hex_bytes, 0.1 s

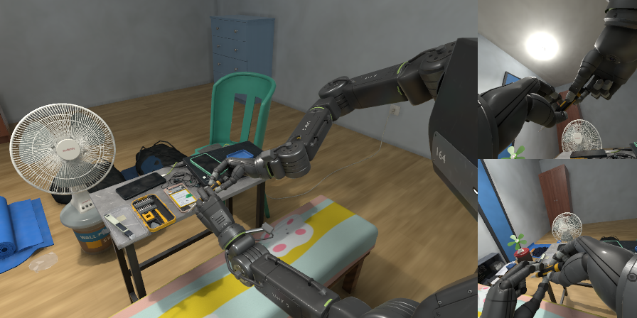R -58 422 597, -72 57 -41, -58 -15 80, 10, tips 13 26 105, 20 49 106, 5 49 105, -8 34 56, -18 33 50. L -81 439 577, -44 20 88, 43 90 1, 10, tips 14 -28 104, 20 -51 106, 6 -50 105, -9 -36 47, -18 -35 43. Camera 602, 0 50 87, 100 0 0

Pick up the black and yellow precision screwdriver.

800800800800800800FFF80C85E7DB7F47D67F58007D87F68018007E37F88007EC800800800800800800FFF800800800800800800800800800800800800800800800
